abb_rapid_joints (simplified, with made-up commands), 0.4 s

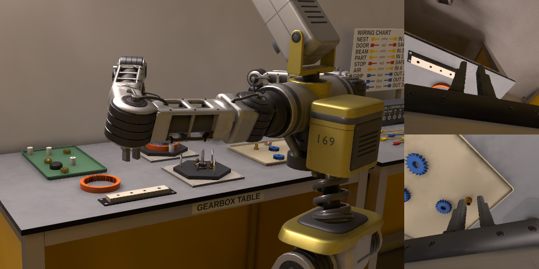R joints 86 58 -89 73 -91 87 -112, 504 -410 917, 0 0 -100, 80 61 0, 22. L joints 113 83 -97 126 102 -101 42, 319 330 1021, 0 0 -100, 4 100 0, 20. Torso joints 398. Base. Camera -666 1165 1409, 65 -72 -25, -73 -68 4
T_ROB_R: MoveAbsJ [86.3,58.5,-89.2,73.4,-91.0,87.4,-112.3], v10, fine, tool0;
T_ROB_R: g_MoveTo 21.8;
T_ROB_L: MoveAbsJ [113.2,82.5,-97.4,126.4,101.7,-100.5,42.3], v10, fine, tool0;
T_ROB_L: g_MoveTo 19.7;
Set_torso [397.6];
Set_base [0.0,0.0,0.0];

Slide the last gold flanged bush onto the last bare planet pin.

T_ROB_R: MoveAbsJ [83.8,58.7,-89.4,69.2,-91.1,84.6,-114.3], v80, fine, tool0;
Set_base [-0.2,0.0,0.0];
